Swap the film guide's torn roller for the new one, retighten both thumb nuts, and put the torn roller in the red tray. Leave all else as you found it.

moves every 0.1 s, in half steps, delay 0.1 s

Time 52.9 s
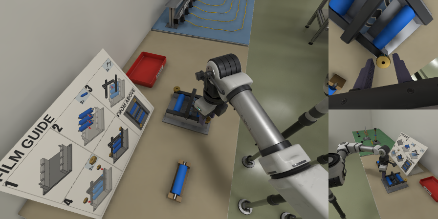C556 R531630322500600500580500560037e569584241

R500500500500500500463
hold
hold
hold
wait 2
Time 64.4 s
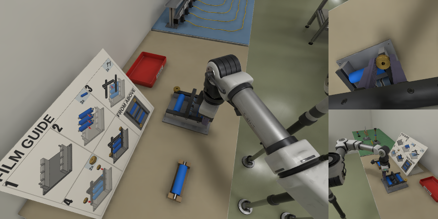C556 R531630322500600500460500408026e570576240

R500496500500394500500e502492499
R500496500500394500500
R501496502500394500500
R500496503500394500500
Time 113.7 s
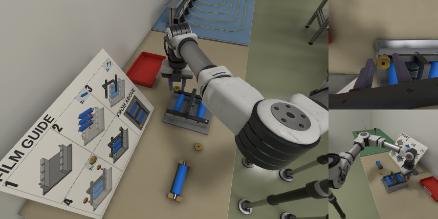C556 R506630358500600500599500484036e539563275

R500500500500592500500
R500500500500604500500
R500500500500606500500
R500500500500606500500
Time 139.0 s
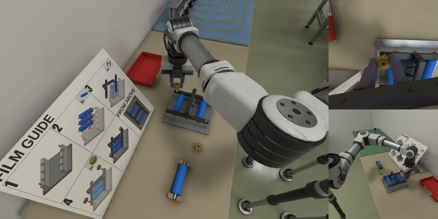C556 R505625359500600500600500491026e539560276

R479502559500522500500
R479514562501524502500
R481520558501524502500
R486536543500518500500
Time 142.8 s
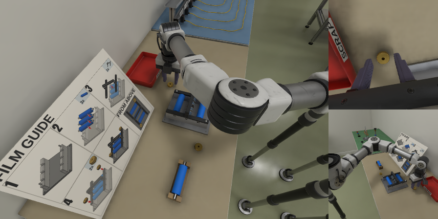C556 R499637377500600500594500467042e530568293

R500426497
R505430490
R511438475
R521460456
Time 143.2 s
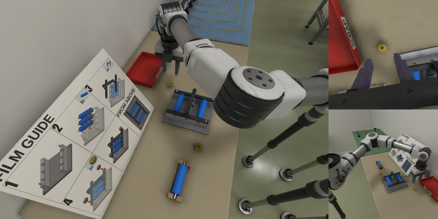C556 R500622376500600500594500467042e532561292

R528482440
R533496433
R534500435
R535500433
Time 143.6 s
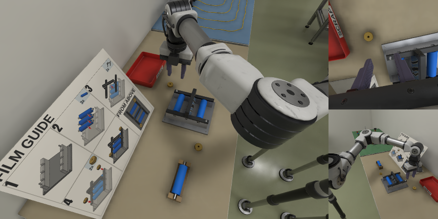C556 R506618364500600500594500467042e537557281

R534500432
R536500431
R534502432
R534504435
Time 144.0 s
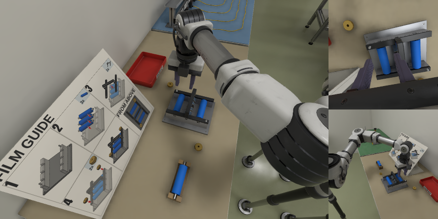C556 R513618350500600500595500467042e545556268

R529510441
R520524462
R509532482
R503524497
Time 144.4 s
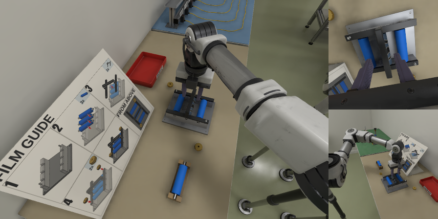C556 R518621340500600500594500467042e554557258

hold
hold
hold
R500506500500500500484
R500512500
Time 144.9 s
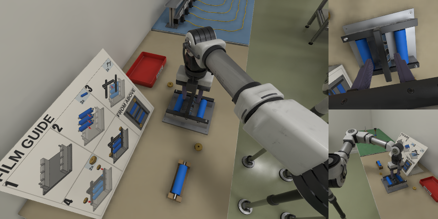C556 R518623340500600500594500467042e554558257

R502522499
R502526499500502500500
R502524499
R500518500
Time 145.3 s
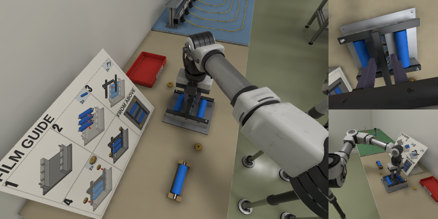C556 R518627340500600500594500467026e553560257

hold
hold
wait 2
R500500500500500500474
hold
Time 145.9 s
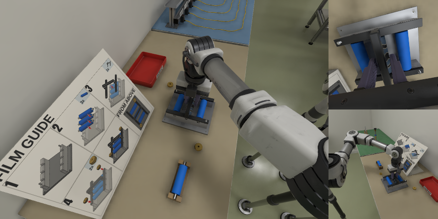C556 R519629340500600500594500466026e553561257

hold
hold
hold
hold
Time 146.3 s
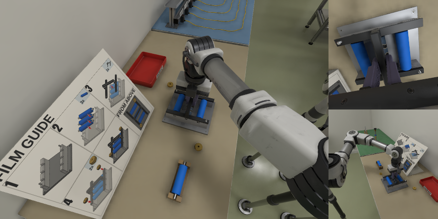C556 R519629340500600500594500466013e553561257

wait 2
R500498500
R499494498
R499488498
R499486498
R500484500
R500484500
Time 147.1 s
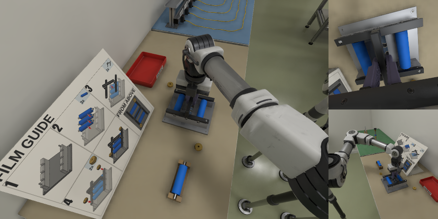C556 R518628340500600500594500467013e553560257

R500484500
R500484500
R500486500
R501490502
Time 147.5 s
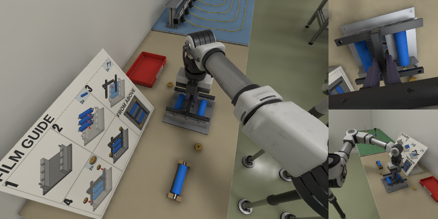C556 R518625340500600500594500466013e554558257

R501494502
hold
hold
hold
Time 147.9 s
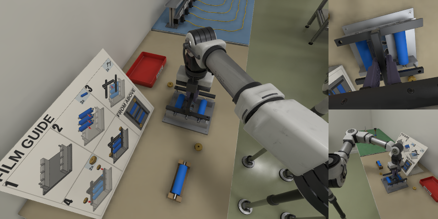C556 R518623340500600500594500466013e554558257

R501488502
R502476509
R507476530500504500500
R514486554500506500500
R518496568500508500500
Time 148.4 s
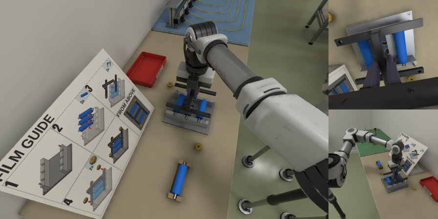C556 R519620342500600500594500466013e553556259

R518498571500508500500
R520498570500508500500
R518498568500508500500
R520500567500508500500
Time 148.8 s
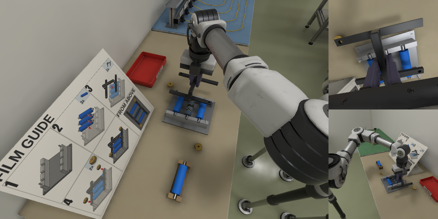C556 R522619355500600500592500461013e545554269

R520500567500508500500
R523500567501508502500
R521500569503508500500
R521500569502508499500e469504560
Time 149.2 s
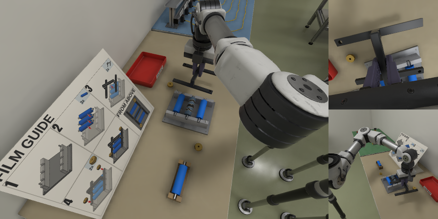C556 R527620370500600499589500455013e539553281

R520502567500508500500e470506564
R518504568500508500500
R519512565500508500500
R514530551
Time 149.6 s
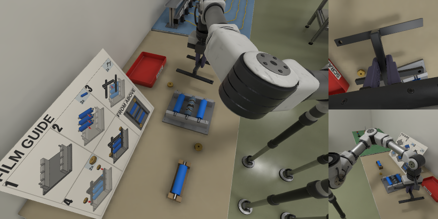C556 R531620384500600500587500450013e533554294

R509550532501504502500
R503564513
R501566504
R500554500
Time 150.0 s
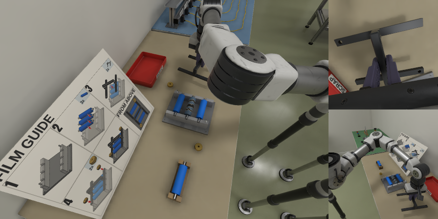C556 R533629392500600500585500447013e530558302

R500538500
R500518500
hold
hold
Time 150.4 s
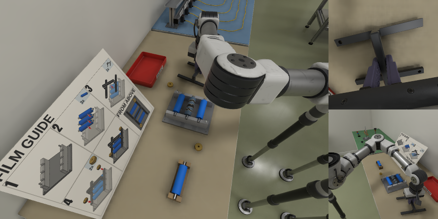C556 R533638392500600500585500447013e529562303

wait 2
R500502500
R500504500
R500506500
R499506498
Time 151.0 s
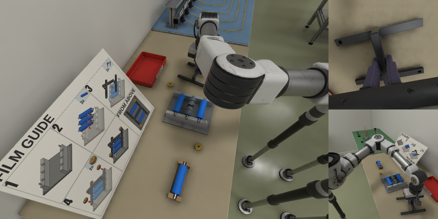C556 R533639392500600500585500447013e529562303

R499506498
R499504498
R500502500
R500500500
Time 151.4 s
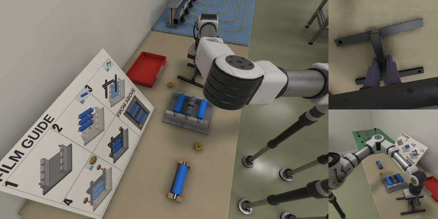C556 R533640392500600500585500447013e529563303

hold
hold
R500500500500500500522
hold
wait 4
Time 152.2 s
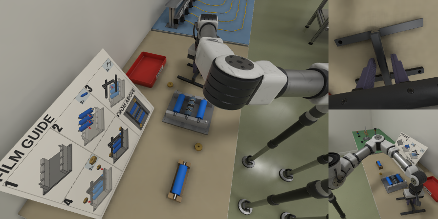C556 R533640392500600500585500447035e529563303

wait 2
R500484500
R500464500
R498442501
R497430497
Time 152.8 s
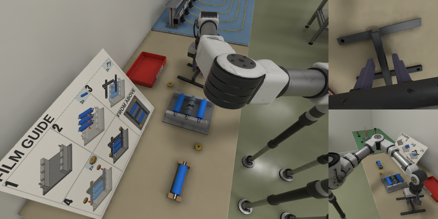C556 R533637392500600500585500447035e529561303

R492432478500496500500
R487446456500494500500e515482453
R481470437500492500500e518494438
R479490429499492498500e522496429
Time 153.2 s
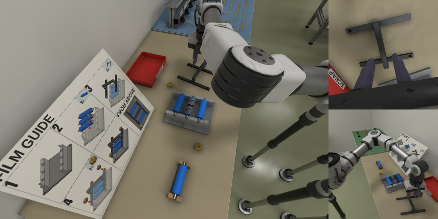C556 R531624387499600500586501449035e532555298

R478500422499490498500e526498426
R481502422500490500500
R481502422500490500500
R481500422500492500500
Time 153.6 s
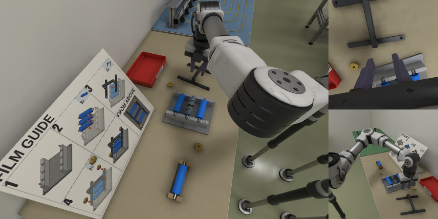C556 R527623372500600500589500455035e537555283

R480500423500492500500
R480500423500490500500
R478500424499490498500
R477502423499492498500
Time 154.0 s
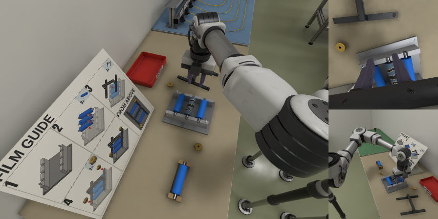C556 R523623356500600501592501461035e545555269

R478514427498492501500
R483530436498492501500
R491538461
R494538484e501528489
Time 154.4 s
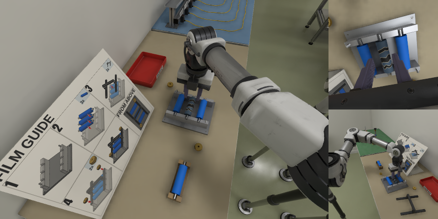C556 R519626342500600500594500466035e553556258

R500526497e496520498
hold
hold
hold
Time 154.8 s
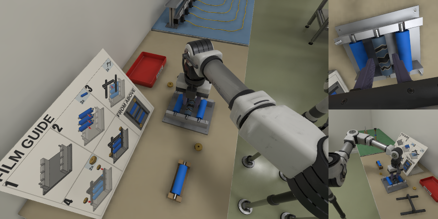C556 R518631340500600500594500467035e553560257

hold
R498504501
R498508501
R500514500
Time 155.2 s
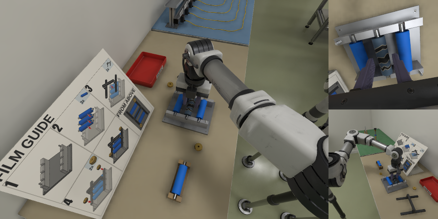C556 R518631340500600500594500467035e553560257

R500518500
R498520501
R500520503
R501518502
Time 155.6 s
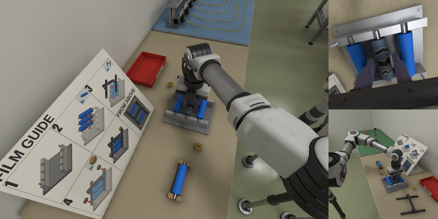C556 R518635340500600500594500467035e552561257

R500514500
hold
hold
hold
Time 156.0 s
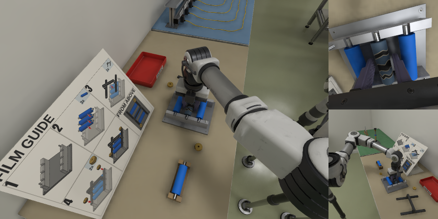C556 R518637340500600500594500467035e551562258

R500500500500500500465
hold
hold
hold
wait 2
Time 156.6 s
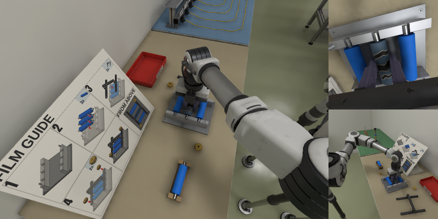C556 R518637340500600500594500467024e551562258

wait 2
R498486501
R498470501
R498448501
R501436502
R494434508
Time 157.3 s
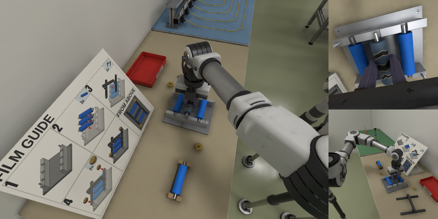C556 R518632340500600500594500467024e552560258

R484442519
R471464537
R463484552
R458496559500502500500
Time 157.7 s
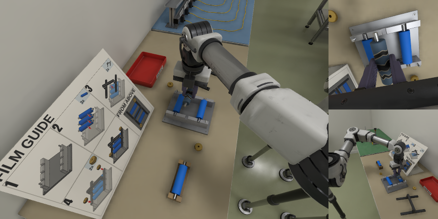C556 R515620344500600500594500467024e551554261

R457498557
R458500556
R461502556
R460502558
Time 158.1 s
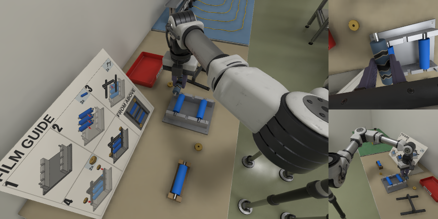C556 R506620356500600500594500466024e542555273

R460502558
R458500556
R458500556501502502500
R458500556e473516562
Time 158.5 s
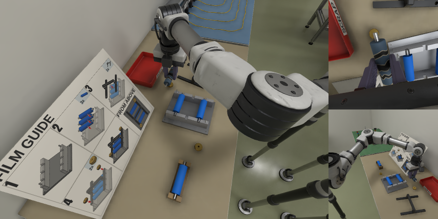C556 R498620367500600500594500466024e535556285

R458502556
R458502556
R458502556500502500500
R457500557
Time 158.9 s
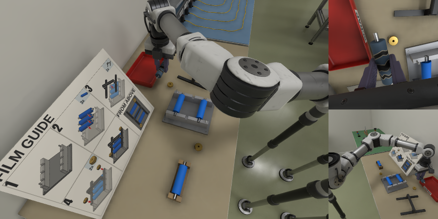C556 R490621379500600500594500465024e530559298

R457500557
R457498555
R457500555
R460508555
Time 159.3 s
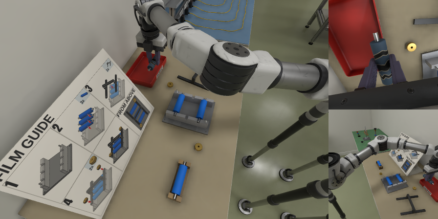C556 R481621390501600500593499464024e528562313

R464520551
R476540536500502503500
R487556519
R495568507
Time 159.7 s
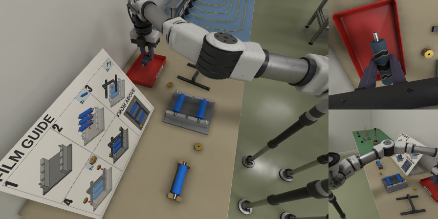C556 R474625400501600500593499464024e527566328

R498568501
R498556501
R500540500
R500520500
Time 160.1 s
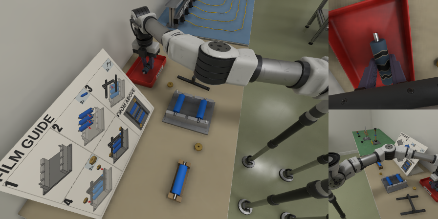C556 R473638401500600500593500464024e527572329

R502508499
hold
hold
hold
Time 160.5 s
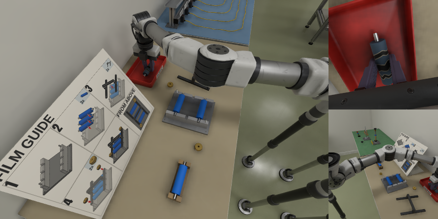C556 R473641401500600500593500464024e527574328

hold
R500500500
R500502500
R500506500
R500508500
R500508500
R499506498
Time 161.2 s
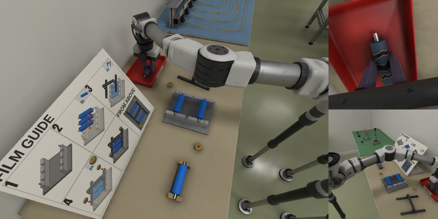C556 R473642401500600500593500464024e526574329

hold
hold
R500500500
hold
R500500500500500500515
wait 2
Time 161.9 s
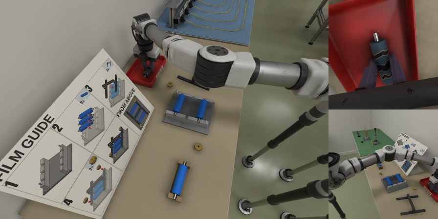C556 R473643401500600500593500464024e526575328

hold
hold
hold
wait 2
R500482500
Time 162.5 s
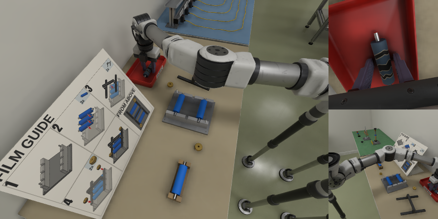C556 R473643401500600500593500464039e526575328

R499460498
R499434498
R503420497
R512414487
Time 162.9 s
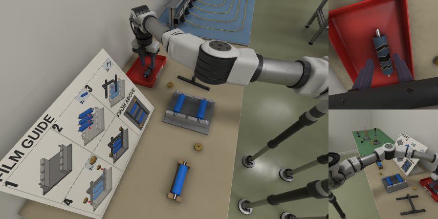C556 R473634401500600500593500464039e527571328

R524422472
R538444455500498500500
R550470442
R558488433500498497500
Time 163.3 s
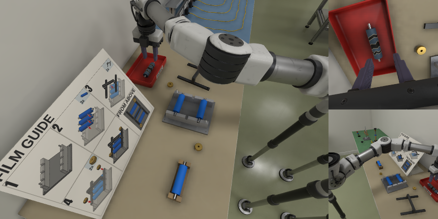C556 R479620394499600500593501464039e528562320

R563496429500498497500
R563496429e516490408
R564498430
R563498432499498498500
